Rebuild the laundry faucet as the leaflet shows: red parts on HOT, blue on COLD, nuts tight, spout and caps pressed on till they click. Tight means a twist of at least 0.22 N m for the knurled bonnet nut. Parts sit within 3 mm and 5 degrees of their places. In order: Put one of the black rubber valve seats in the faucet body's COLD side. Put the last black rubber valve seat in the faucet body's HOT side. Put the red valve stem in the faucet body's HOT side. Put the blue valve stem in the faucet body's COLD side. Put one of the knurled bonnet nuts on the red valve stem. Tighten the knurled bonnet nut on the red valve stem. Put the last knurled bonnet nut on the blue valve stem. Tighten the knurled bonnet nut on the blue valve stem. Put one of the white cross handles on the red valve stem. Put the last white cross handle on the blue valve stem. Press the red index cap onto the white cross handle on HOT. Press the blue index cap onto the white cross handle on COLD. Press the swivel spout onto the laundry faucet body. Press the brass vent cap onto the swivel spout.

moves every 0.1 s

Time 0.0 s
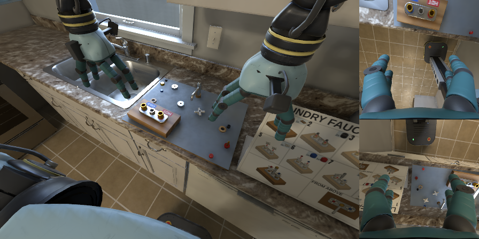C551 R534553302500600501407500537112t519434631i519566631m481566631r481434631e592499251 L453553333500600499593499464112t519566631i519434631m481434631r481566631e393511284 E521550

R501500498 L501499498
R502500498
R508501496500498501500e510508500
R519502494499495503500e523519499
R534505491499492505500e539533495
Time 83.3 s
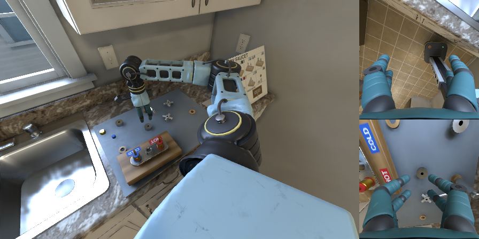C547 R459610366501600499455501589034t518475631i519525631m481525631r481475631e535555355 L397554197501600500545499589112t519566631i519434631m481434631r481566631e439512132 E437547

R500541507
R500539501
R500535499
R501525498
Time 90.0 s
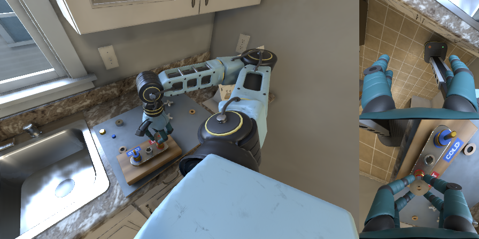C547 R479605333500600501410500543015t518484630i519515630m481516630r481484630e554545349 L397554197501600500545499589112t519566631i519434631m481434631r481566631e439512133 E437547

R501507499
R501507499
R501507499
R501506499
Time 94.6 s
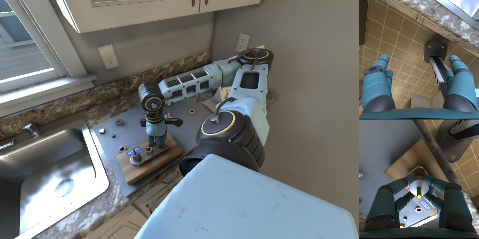C547 R478613332499600500496500400013t519485629i519515629m481515629r481485629e552544350 L397553197501600500545499589112t519566631i519434631m481434631r481566631e439512133 E437547

R501501499500574500500
R501501499500570500500
R501501499500552500500
hold
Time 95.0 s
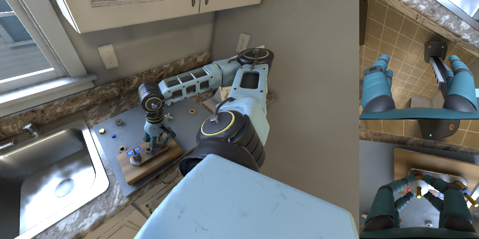C547 R478613333499600501430500429013t519485629i519515629m481515629r481485629e552544350 L397553197501600500545499589112t519566631i519434631m481434631r481566631e439512133 E437547

hold
hold
hold
hold
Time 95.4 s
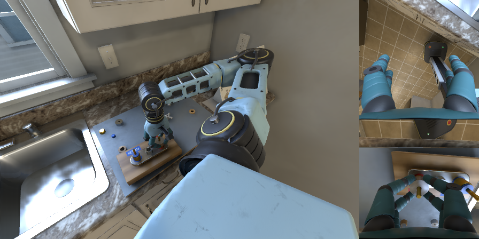C547 R478613333499600501422500437013t519485629i519515629m481515629r481485629e552544350 L397553197501600500545499589112t519566631i519434631m481434631r481566631e439512133 E437547

R501499499500497500500t500507497i500487495m500488495r500513495
R501498499500490500500t500502499i500496498m500496498r500504498
R501498499500471500500t500499500i500501500m500501500r500499500
R501498499500451500500t500497500i500503500m500503500r500497500
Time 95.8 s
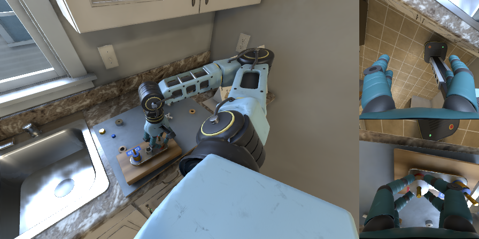C547 R478613332499600500433500425016t519484629i519517630m481516629r481483630e553544350 L397553197501600500545499589112t519566631i519434631m481434631r481566631e440512133 E437547

R501498499500436500500t500495500i500504500m500505500r500496500
R501498499500429500500t499491501i500508501m500509501r500492501
R501499499500426500500t499490502i500508501m500510502r500491501
R501499499500425500500t500494501i500506501m500507501r500493501
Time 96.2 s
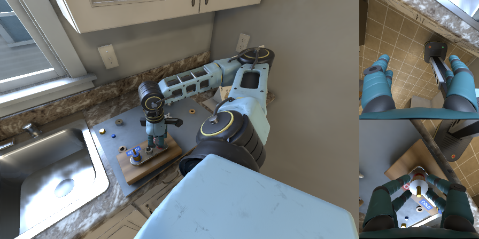C547 R478612331499600500503500400034t518474631i519524630m481525631r481475631e552544350 L397553197501600500545499589112t519566631i519434631m481434631r481566631e439512133 E437547

R501500499500425500500m500503501r500497501
R501500500500425500500
R501500500500425500500
R501500499500425501500
